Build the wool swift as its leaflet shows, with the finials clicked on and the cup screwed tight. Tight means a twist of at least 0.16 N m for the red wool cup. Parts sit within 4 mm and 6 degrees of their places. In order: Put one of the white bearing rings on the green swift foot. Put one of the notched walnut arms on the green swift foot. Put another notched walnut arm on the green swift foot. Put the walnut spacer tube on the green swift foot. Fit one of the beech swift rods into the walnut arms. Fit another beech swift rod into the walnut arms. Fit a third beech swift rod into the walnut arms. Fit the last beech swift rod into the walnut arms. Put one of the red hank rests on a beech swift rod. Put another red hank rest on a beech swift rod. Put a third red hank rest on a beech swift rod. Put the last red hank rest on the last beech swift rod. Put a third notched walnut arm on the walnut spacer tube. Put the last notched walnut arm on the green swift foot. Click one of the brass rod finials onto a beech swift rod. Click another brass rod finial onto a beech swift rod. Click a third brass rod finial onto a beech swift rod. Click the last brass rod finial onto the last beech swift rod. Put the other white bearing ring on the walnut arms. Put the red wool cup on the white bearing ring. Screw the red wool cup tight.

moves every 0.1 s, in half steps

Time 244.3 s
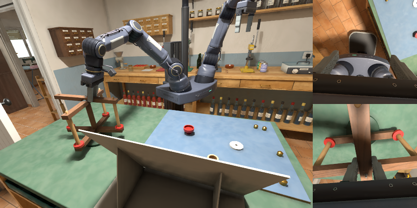C525 R422561404471596501487497401027e470489474 L615501458500600500420500440110e625466532

R506500500496500502500
R504502502
R502502504
hold
R500502506
R500502506504500498500
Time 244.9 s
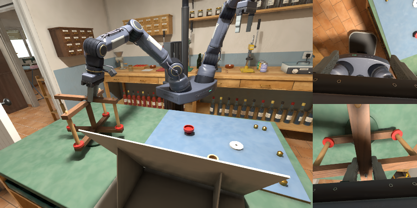C525 R422561404470595499488495401027e470488475 L615501458500600500420500439110e625466532

R502502504508500493500
R504502502508500493500
R504504502
hold
hold
R504506502
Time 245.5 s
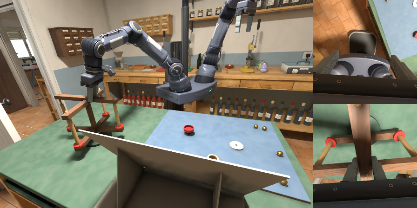C525 R422561404472596503487500401027e469490473 L615501458500600500420500440110e625466532

R504510502
R504514502
R500498502500500500500
R502498502500500498500
hold
